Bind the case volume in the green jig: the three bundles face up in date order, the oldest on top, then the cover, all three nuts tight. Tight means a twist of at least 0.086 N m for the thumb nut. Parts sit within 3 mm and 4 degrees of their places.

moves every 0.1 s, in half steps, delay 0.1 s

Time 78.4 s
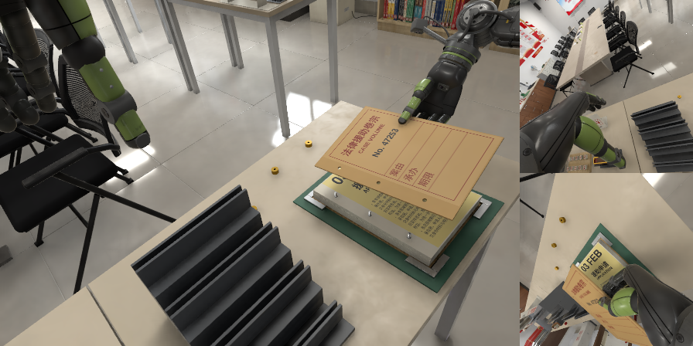C541 R552605393427510433499599516000t516542624i521554625m505551625r487548622l473550609e636569360 L461529304500600500584500446096t515512623i521394624m504394625r487393622l472396602e472531234

Ri498479489
hold
hold
R501500497i497481490r501495498
R501504497
R501508497502500499500
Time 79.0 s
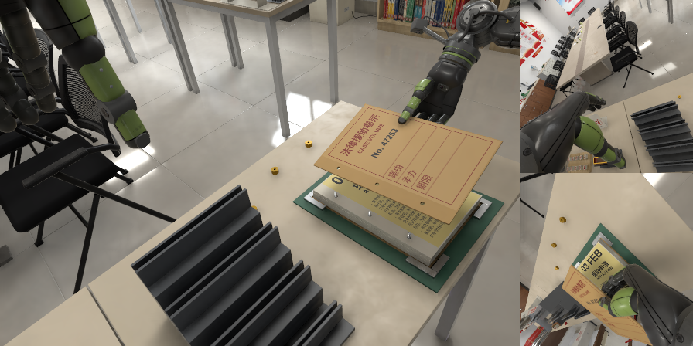C541 R552606393427510433499599516000t516541624i523553625m505551625r487549622l473550609e636569361 L461529304500600500584500446096t515512623i521394624m504394625r487393622l472396602e472531234

R500512496503502501500
R500516496503502501500
R500518496503502501500
R498518496504502500500
R499520498505502502500
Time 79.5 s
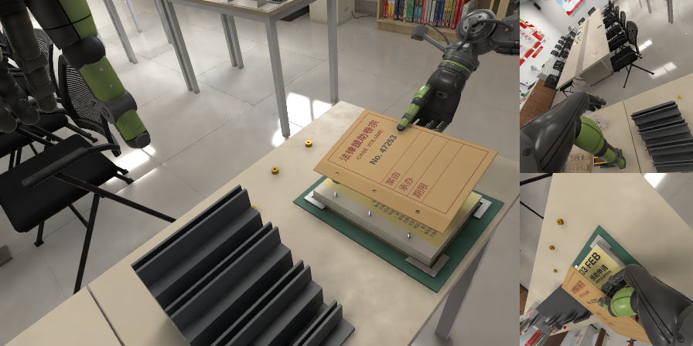C541 R552611392426512434499598519000t516541624i523553625m505551625r487549623l473550609e637571360 L461529304500600500584500446096t515512623i521394624m504394625r487393622l472396602e472531235

R501522497505502502500
R500522496
R498520496503502501500
R497516497504502500500e500494500
R498516496504502500500
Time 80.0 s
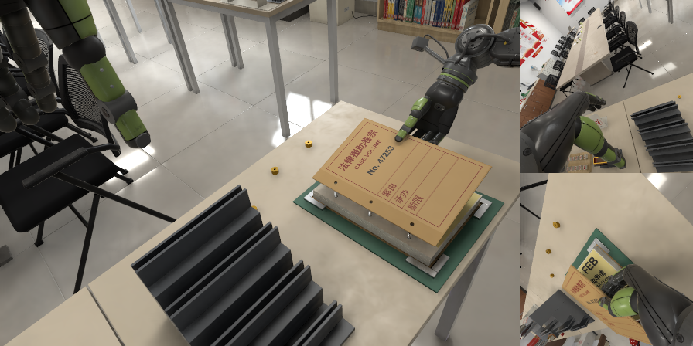C541 R551617393425513436498597522000t516541624i523553625m505551625r487549623l473550609e637572359 L461529304500600500584500446096t515512623i521394624m504394625r487393622l472396602e472531235

R498512496
R501508497503502501500
R501504497t497538478i497482491r501494497
hold
hold
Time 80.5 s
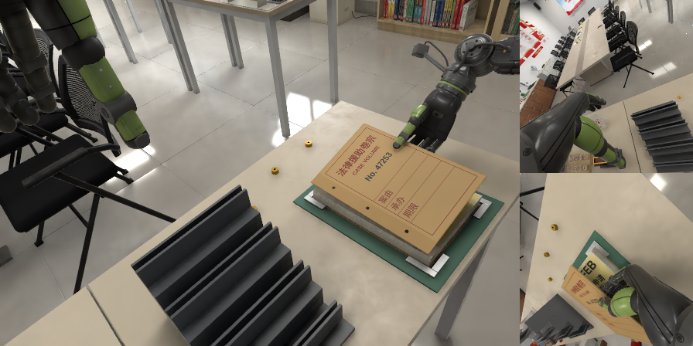C541 R551620393424515437498597525000t516541624i521554625m505551625r487548622l473550609e637572359 L461529304500600500584500446096t515512623i521394624m504394625r487393622l472396602e472531234

Ri499479490m500485491
hold
hold
hold
R503498497501500502500
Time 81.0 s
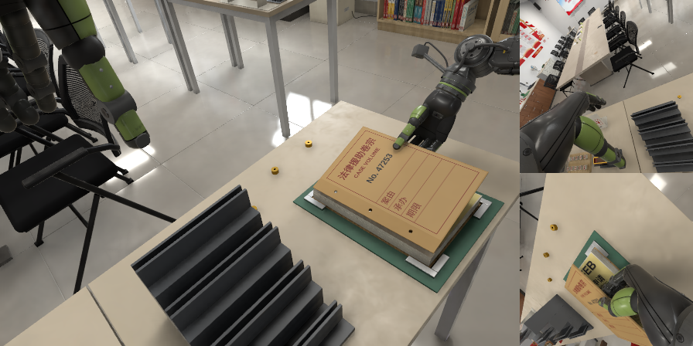C541 R551620393424515437498597525000t515541624i521554625m504551625r487548622l473550609e637572359 L461529304500600500584500446096t515512623i521394624m504394625r487393622l472396602e472531234

R505502496
R502502495
R502502495
R501502497
R501502497
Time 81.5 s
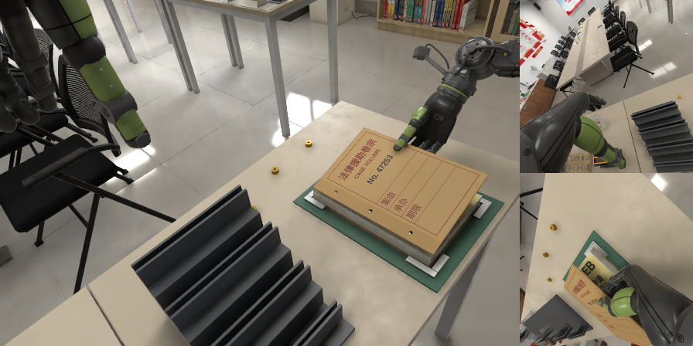C541 R551622392424514437497597525000t515541624i521554625m504551625r487548622l473550609e638573359 L461529304500600500584500446096t515512623i521394624m504394625r487393622l472396602e472531234

R501500497
R503502497499500503500
R503502497
R501500497
hold
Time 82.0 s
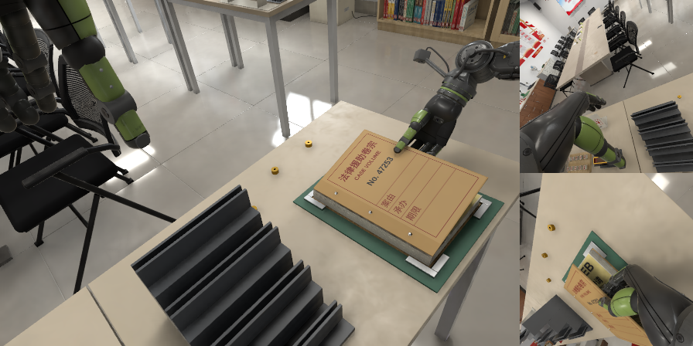C541 R551623392423513437496597525000t515541624i521554625m504551625r487548622l473550609e637572359 L461529304500600500584500446096t515512623i521394624m504394625r487393622l472396602e472531234

hold
hold
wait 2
R502490495499500498500t497520491i499489495m500493496r501498499
R502484495t501500500i500499500m500499500r500499500
R502486495500502496500t500498500i500502500m500502500r500502500l500502500
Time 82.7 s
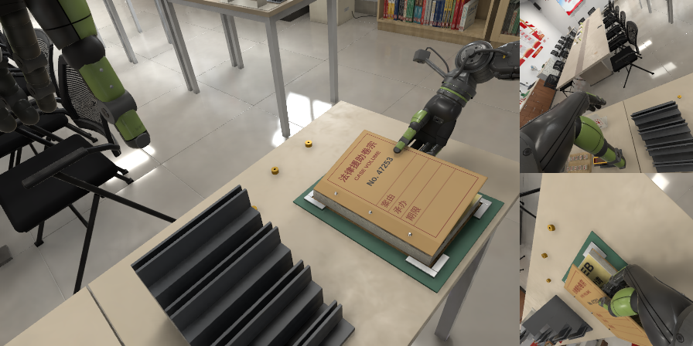C541 R551622392424514437497597525000t516540625i521554625m504551625r487548622l473550609e638573359 L461529304500600500584500446096t515512623i521394624m504394625r487393622l472396602e472531234

R502490495499502492500t500500499i500501500m500501500r500501500l500501500
R502492495496502491500t499499499i500503500m500503500r500503500l500503500
R500490494496504491500t499500500i500501500m500501500r500501500
R498492494498504490500t499486500i500514500m500513500r498520500l500516500
R498494494497504488500t499493500i500507500m500508500r500515500l499511500
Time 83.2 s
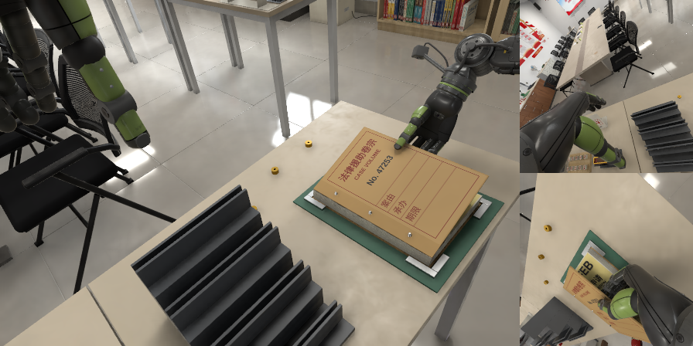C541 R551621392423518439505597523003t515537625i521557625m504555625r487552622l473553609e638573359 L461529304500600500584500446096t515512623i521394624m504394625r487393622l472396602e472531234

R498492494497504488500t500484499i500517500m500516500r501523499l500516500
R495492493497504488500t500497500i500504500m500507500r502505499l500507500
R495492493497502488500t500487500i500514500m501515499r501511499l499516500
R495492493498502490500t500496500i500504500m501509499r500501500l500507500
R496492495498502490500t500485500i500515500m500516499r500513500l501516500
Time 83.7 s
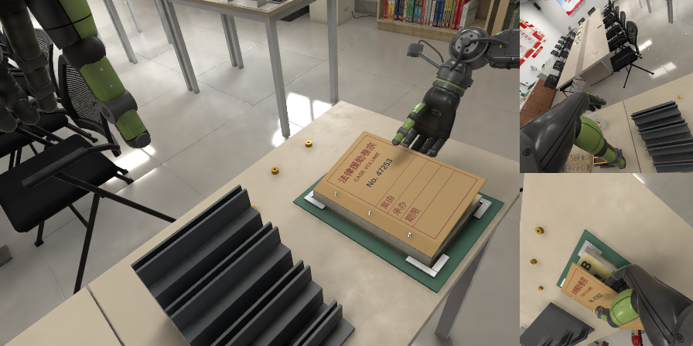C541 R550620391424525441516597520039t515521625i521575626m504575625r488574622l472575610e636569360 L461529304500600500584500446096t515512623i521394624m504394625r487393622l472396602e472531234

R496490495497502493500t500495500i500504500m500502500r500504500l501505500
R497488497498502494500t500485500i500514500m499511501r500511500l501511499
R497488497t500486500i500511500m500511501r500514499l500509497
R501490497m500511500r500517499l500510497
R504494500r500508499l500508497
